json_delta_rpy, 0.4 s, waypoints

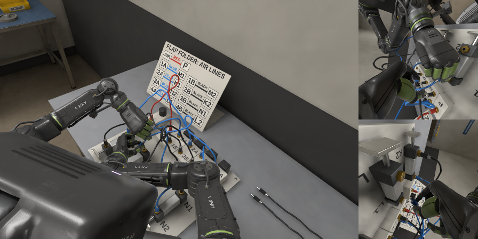R 525 82 97, 69 -59 -42, 65 76 0, 1, tips 14 35 124, 16 58 126, 6 45 62, -10 44 56, -22 42 51. L 543 53 156, 34 -46 -82, 81 59 0, 17, tips 15 -24 124, 15 -69 125, 6 -44 74, -10 -40 66, -21 -39 60. Base. Camera -16 -129 826, 70 8 -71, 17 -98 6

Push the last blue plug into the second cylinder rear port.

{"right": {"position": {"x": 0.1, "y": 0.0, "z": 0.0}, "grip": 0.00, "thumb": {"thumb_x": 1.2, "thumb_y": 14.9, "thumb_z": -4.9}, "index": {"index_x": 1.8, "index_y": -15.7, "index_z": -5.6}, "middle": {"middle_x": -0.1, "middle_y": 0.1, "middle_z": 0.0}, "ring": {"ring_x": -0.1, "ring_y": 0.2, "ring_z": -0.2}, "little": {"little_x": -0.3, "little_y": 0.0, "little_z": 0.3}}, "left": {"position": {"x": 5.0, "y": -4.9, "z": -10.2}, "thumb": {"thumb_x": 0.1, "thumb_y": 0.1, "thumb_z": 0.0}, "index": {"index_x": -0.1, "index_y": -0.1, "index_z": 0.0}, "middle": {"middle_x": -0.1, "middle_y": -0.2, "middle_z": -0.2}, "ring": {"ring_x": 0.0, "ring_y": 0.1, "ring_z": 0.0}, "little": {"little_x": 0.0, "little_y": 0.0, "little_z": 0.1}}, "base": {"forward": -0.1, "left": 0.0, "turn_left": 0.0}}
